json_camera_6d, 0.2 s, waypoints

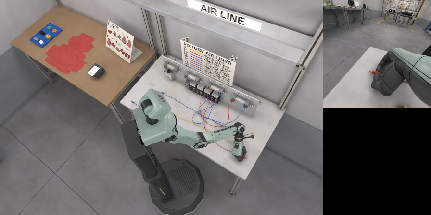R 639 393 1911, 50 63 60, -56 76 -33, 1, tips 23 40 128, 25 68 130, 8 53 81, -13 49 72. Base. Camera 1925, -15 -49 -86
{"arm": {"position": [0.639, 0.393, 1.911], "rotation": [0.665, 0.170, -0.727, -0.558, 0.760, -0.332], "gripper": 0.001, "thumb": [0.023, 0.040, 0.128], "index": [0.025, 0.068, 0.130], "middle": [0.008, 0.053, 0.081], "ring": [-0.013, 0.049, 0.072]}, "base": [0.000, 0.000, 0.000]}

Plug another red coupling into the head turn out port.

{"arm": {"position": [0.638, 0.391, 1.907], "rotation": [0.666, 0.170, -0.726, -0.558, 0.760, -0.334], "gripper": 0.001, "thumb": [0.024, 0.050, 0.124], "index": [0.027, 0.059, 0.125], "middle": [0.008, 0.054, 0.078], "ring": [-0.013, 0.050, 0.069]}, "base": [0.000, 0.000, 0.000]}
